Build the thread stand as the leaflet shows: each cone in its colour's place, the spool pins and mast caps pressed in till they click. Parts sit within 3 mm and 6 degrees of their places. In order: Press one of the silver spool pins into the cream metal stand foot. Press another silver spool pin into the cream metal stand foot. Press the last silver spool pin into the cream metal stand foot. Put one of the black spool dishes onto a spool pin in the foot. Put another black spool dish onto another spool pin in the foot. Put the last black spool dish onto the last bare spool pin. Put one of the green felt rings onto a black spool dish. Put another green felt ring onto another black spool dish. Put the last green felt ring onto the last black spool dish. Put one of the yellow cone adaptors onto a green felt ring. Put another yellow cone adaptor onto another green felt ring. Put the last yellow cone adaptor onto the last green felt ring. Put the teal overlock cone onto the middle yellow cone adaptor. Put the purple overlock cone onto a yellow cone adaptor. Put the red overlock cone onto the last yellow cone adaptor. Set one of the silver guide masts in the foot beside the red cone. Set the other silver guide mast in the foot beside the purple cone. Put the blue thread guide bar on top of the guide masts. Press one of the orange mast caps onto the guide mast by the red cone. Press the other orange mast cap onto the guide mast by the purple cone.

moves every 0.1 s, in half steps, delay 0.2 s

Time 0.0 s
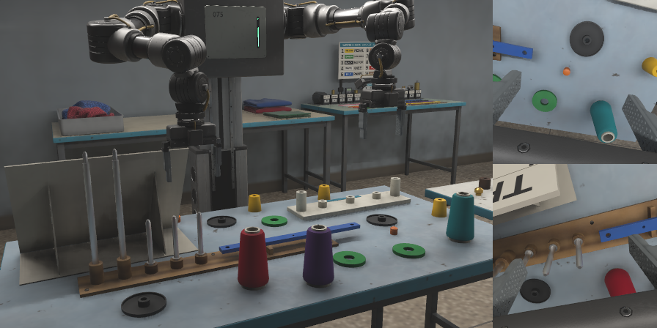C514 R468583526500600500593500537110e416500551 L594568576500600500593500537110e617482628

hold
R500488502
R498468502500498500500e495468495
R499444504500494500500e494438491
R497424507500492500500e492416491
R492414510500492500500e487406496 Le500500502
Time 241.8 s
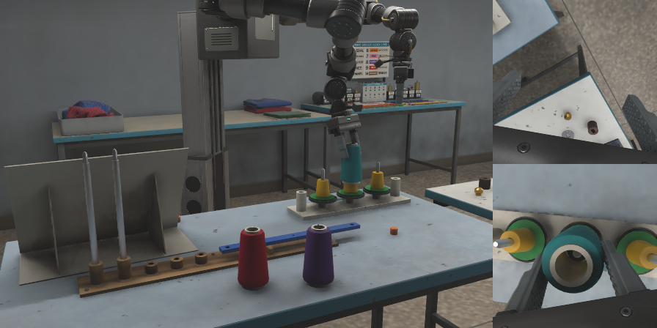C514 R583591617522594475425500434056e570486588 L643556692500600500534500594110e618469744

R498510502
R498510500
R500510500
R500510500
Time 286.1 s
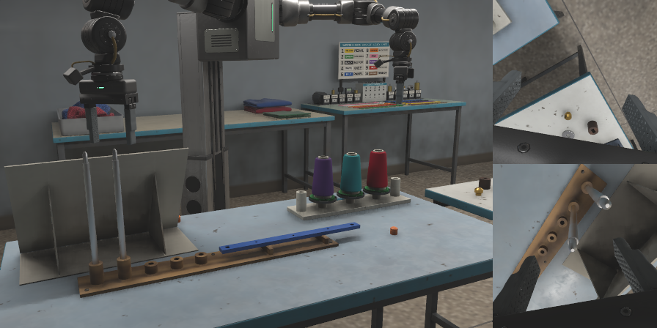C514 R430555494500600500405500532080e413455545 L643556692500600500534500594110e618469744

hold
hold
R502510500500500500493
R504520499
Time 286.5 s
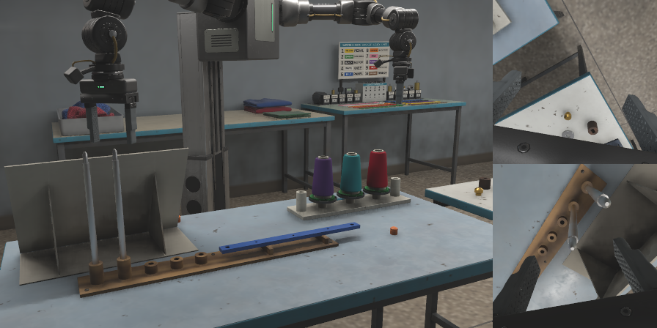C514 R430555494500600500405500532080e413455545 L643556692500600500534500594110e618469744

R504528499
R500534500500500500493
R500536498
R501536496500500500493
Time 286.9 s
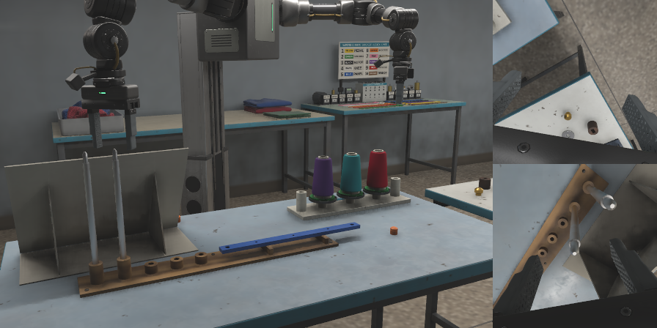C514 R431559494500600500405500532067e415458544 L643556692500600500534500594110e618469744

R502536498
R500536500500500500493
R500536500
R502536500500500500493e505524491
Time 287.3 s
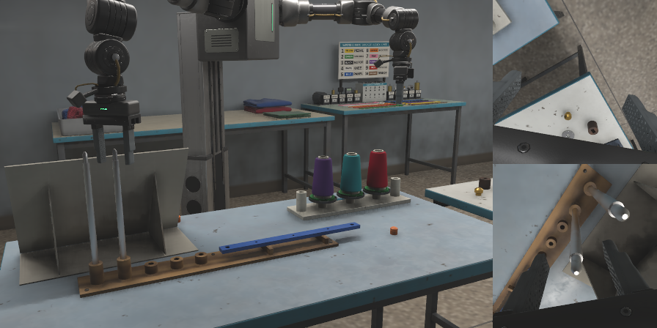C514 R431568493500600500405500532052e417462541 L643556692500600500534500594110e618469744

R502530500
R502520498498500500495
R500510500
hold
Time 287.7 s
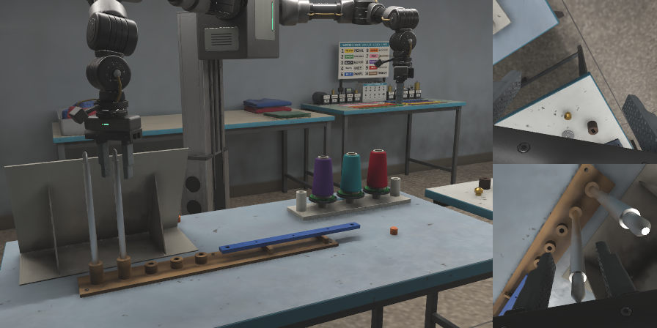C514 R431575493500600501405500532040e418466539 L642556692500600500534500594110e618469744

hold
hold
hold
R500500500500500500460
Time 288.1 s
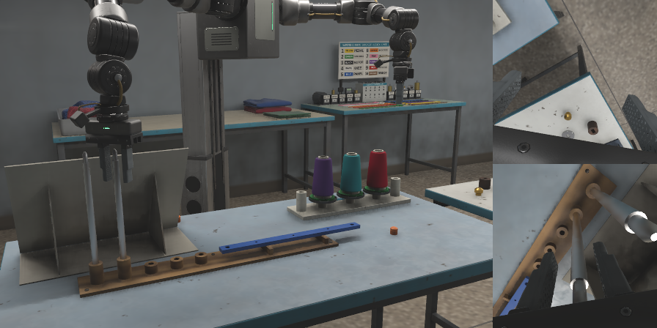C514 R431575493500600500405500532040e418466540 L643556692500600500534500594110e618469744

hold
hold
hold
hold
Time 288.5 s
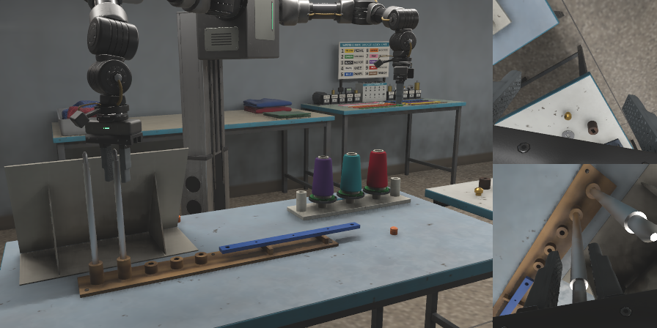C514 R431575493500600500405500532016e418466540 L643556692500600500534500594110e618469744

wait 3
R500498500
R500494500
R500488500
R502486502
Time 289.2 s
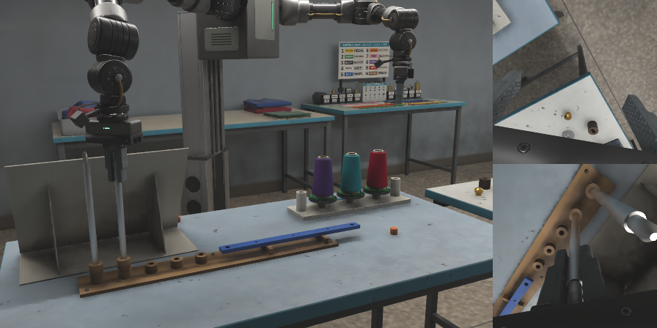C514 R431575493499600500405499532013e418466540 L643556692500600500534500594110e618469744

R502488502
R500488502
R500486502
R500488502
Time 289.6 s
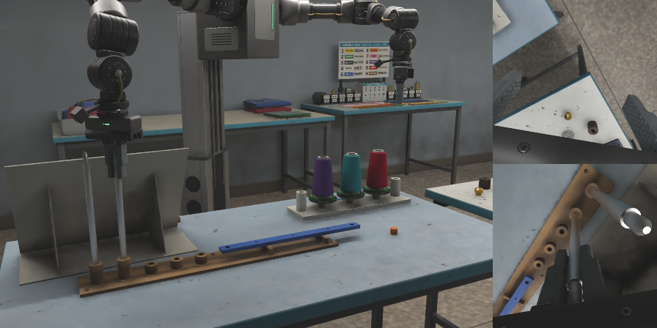C514 R431573493499600500405499532013e418465540 L643556692500600500534500594110e618469744

R502488502502500498500
R502486502
R502486502
R500488502
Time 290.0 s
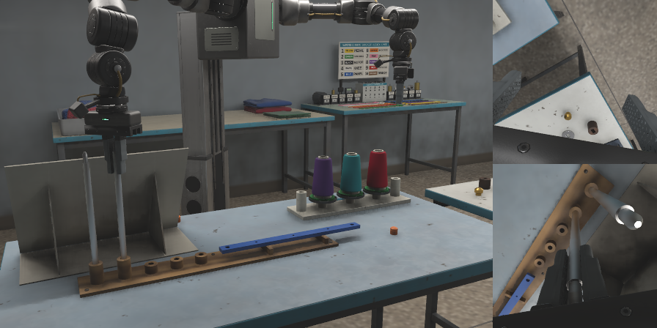C514 R431570493499600500405499532013e417463541 L642556692500600500534500594110e618469744

R500488502
R500488502
R500486502
R500486502
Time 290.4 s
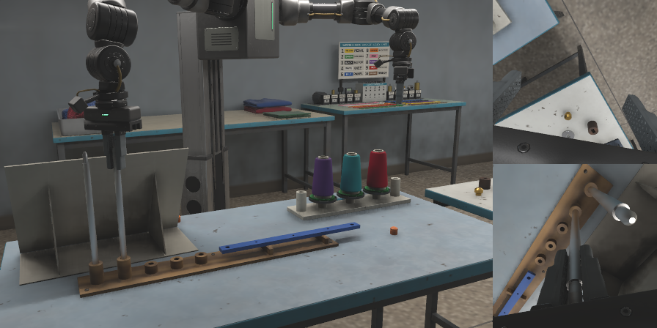C514 R431567493500600500405500532013e416462542 L643556692500600500534500594110e618469744

R500488502
R500488502
R498488502
R498486502
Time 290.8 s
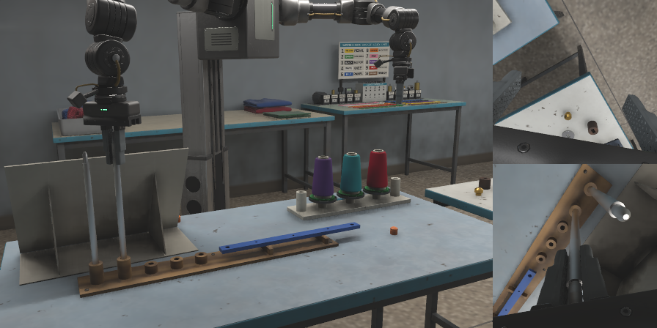C514 R431565493500600500405500532013e416460542 L643556692500600500534500594110e618469744

R498486502
R498486500
R498488500
R500488500
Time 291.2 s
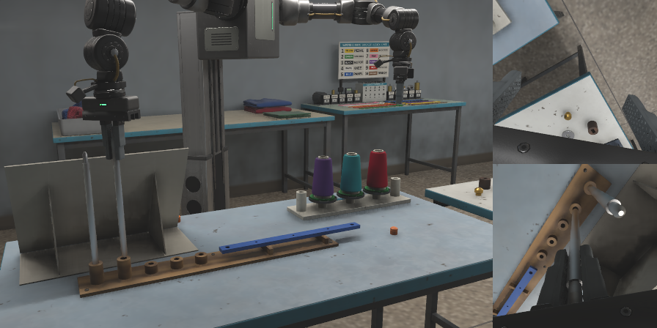C514 R430562494500600500405500532013e415459543 L643556692500600500534500594110e618469744

R500488500
R500490500
hold
hold
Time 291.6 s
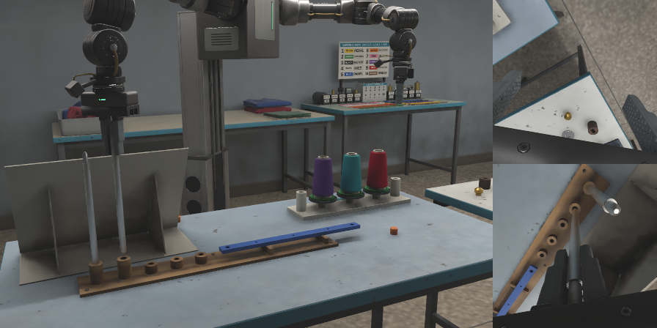C514 R430560493500600500405500532013e415458543 L643556692500600500534500594110e618469744

hold
R511480502
R527464505500498500500e495490507
R558472516498494500500
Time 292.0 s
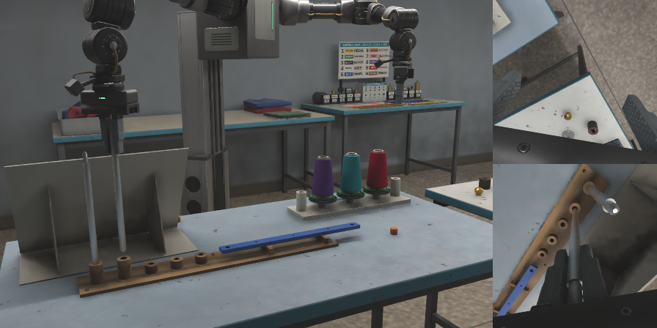C514 R432557493500600500405500532013e415457544 L642556692500600500534500594110e618469744

R586488530500492500500
R603496535500490500500
R607500532500488500500
R607504530502488500500
